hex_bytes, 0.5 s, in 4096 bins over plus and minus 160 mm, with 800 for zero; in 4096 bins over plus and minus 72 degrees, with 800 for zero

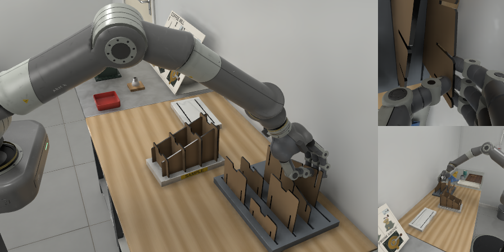R 334 694 816, 55 84 1, 73 -48 49, 0, tips 0 3 169, 30 21 181, 0 21 181, -30 21 181. Camera 825, 0 55 84, 100 1 0

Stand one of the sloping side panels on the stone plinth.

8DC90261280080280AFFF800800800800800800800800800800800800
